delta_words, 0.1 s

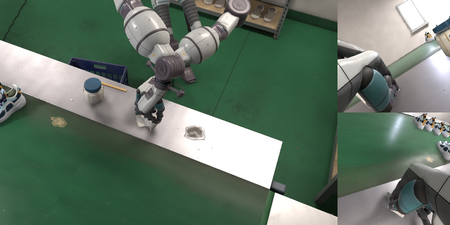R -8 1120 807, 24 97 2, -92 24 -32, 0, tips 19 47 154, 25 64 155, 9 56 79. L -83 1177 885, -32 79 -52, 39 61 69, 0, tips 30 -55 100, 26 -58 153, 8 -54 93. Camera 1997, 3 80 60, 100 -4 0

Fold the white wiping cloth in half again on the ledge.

R left 4 up 2 away 5 tipaway 1 cw 8 tipright 2t503515495i503486495m500500500 L left 4 down 3 away 2 tipaway 0t500500501i501505498m501500500
